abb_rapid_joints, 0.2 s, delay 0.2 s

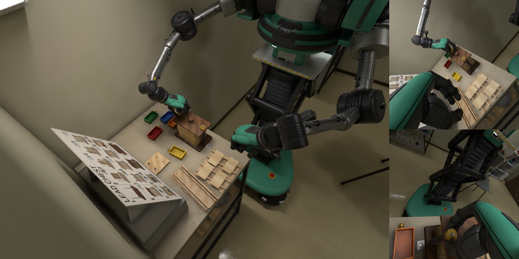R joints 66 43 -82 61 -73 96 50, 438 -280 938, 1 0 -100, -83 56 -1, 21, tips 14 28 124, 25 61 126, 9 66 126, -10 43 56, -22 42 51. L joints 55 24 -29 73 78 -101 -72, 526 135 1110, 9 -1 -100, 21 98 0, 13, tips 15 -33 124, 24 -61 125, 7 -61 125, -10 -40 66, -21 -39 60. Torso joints 404. Base. Camera 862 297 1672, -41 -48 -78, -67 74 -9
T_ROB_R: MoveAbsJ [65.7,42.9,-82.4,61.2,-72.9,96.1,50.3], vmax, fine, tool0;
T_ROB_R: g_MoveTo 20.7;
T_ROB_R: Set_thumb [13.7,28.2,123.7];
T_ROB_R: Set_index [25.0,61.5,125.6];
T_ROB_R: Set_middle [9.0,66.3,125.7];
T_ROB_R: Set_ring [-10.3,42.8,55.7];
T_ROB_R: Set_little [-22.0,42.1,50.7];
T_ROB_L: MoveAbsJ [54.8,23.7,-29.5,73.2,77.8,-100.7,-72.1], vmax, fine, tool0;
T_ROB_L: g_MoveTo 13.2;
T_ROB_L: Set_thumb [14.7,-32.6,124.2];
T_ROB_L: Set_index [23.8,-60.7,125.0];
T_ROB_L: Set_middle [6.5,-60.9,124.9];
T_ROB_L: Set_ring [-9.7,-40.3,65.9];
T_ROB_L: Set_little [-21.3,-39.3,59.7];
Set_torso [404.3];
Set_base [0.0,0.0,0.0];

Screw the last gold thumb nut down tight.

T_ROB_R: MoveAbsJ [65.8,42.9,-82.4,61.3,-73.0,96.0,50.2], vmax, fine, tool0;
T_ROB_R: g_MoveTo 46.4;
T_ROB_R: Set_thumb [14.8,16.2,124.3];
T_ROB_R: Set_index [24.2,80.6,124.4];
T_ROB_R: Set_middle [7.3,80.2,125.1];
T_ROB_R: Set_ring [-10.3,41.2,61.4];
T_ROB_R: Set_little [-21.6,40.0,55.3];
T_ROB_L: Set_thumb [14.7,-32.6,123.9];
T_ROB_L: Set_index [24.4,-61.4,125.3];
T_ROB_L: Set_ring [-9.7,-40.3,66.0];
T_ROB_L: Set_little [-21.2,-39.4,59.7];
